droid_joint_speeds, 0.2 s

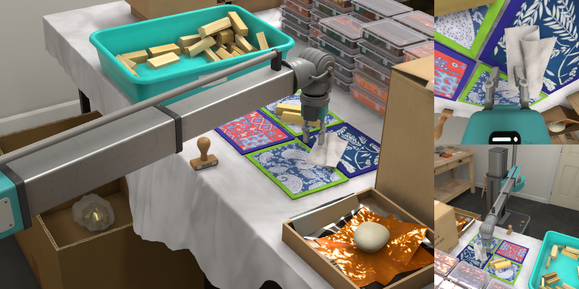R joints 79 306 299 -3 -89 -27, 250 -1070 22, -4 -3 -100, -79 -61 5, 24. Torso joints 477. Camera -865 -162 888, 74 -42 -53, -50 -87 -1

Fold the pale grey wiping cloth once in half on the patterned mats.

[0.00, 0.000, 0.000, 0.00, 0.00, 0.00, 0.66, -0.020]
